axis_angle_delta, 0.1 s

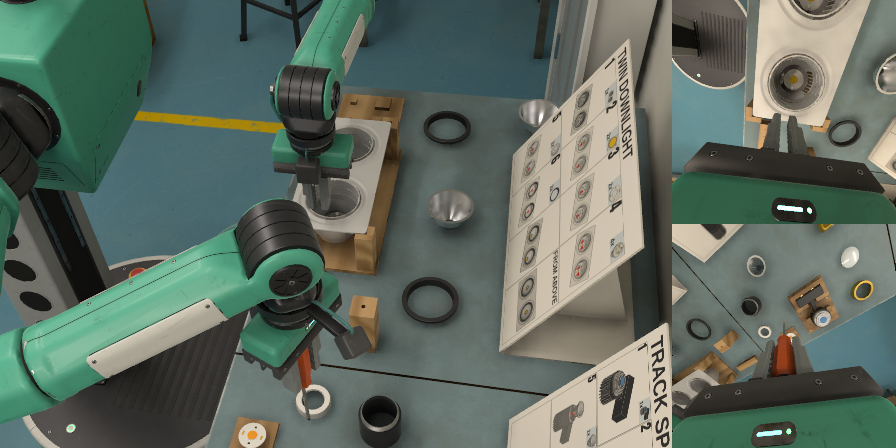R 551 -471 1063, 0 0 -100, -39 -92 0, 25. L 479 -89 929, 0 0 -100, 100 0 0, 11. Base. Camera 738 -957 1868, -18 65 -74, 98 19 -6

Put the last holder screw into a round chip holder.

right position: 0.0 0.0 0.0; gripper: 0.0
left position: -1.0 -4.4 0.4; rotation: -0.51 -0.86 0.11 0.2
base: 0.0 0.0 0.0
